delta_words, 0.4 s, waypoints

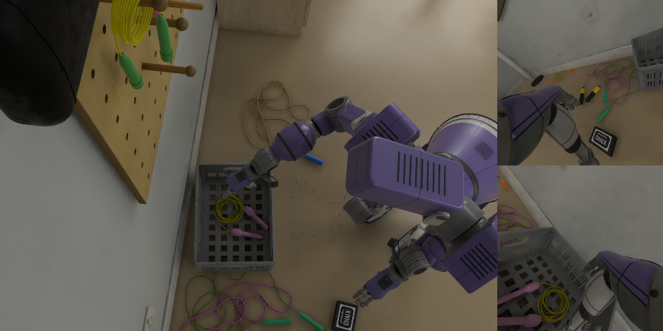R -14 1783 550, 0 100 0, -94 0 -35, 72, tips 15 -12 123, 15 106 124, 6 43 74, -10 40 66. L 418 1699 198, 0 100 0, 78 0 62, 96, tips 15 12 123, 21 -106 124, 4 -106 125, -13 -107 122. Camera 2034, 1 94 34, 100 -1 0

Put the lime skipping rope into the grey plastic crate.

R right 1 up 20 tipaway 0 close 1t500501500i501499501m500500501r500500500 L right 0
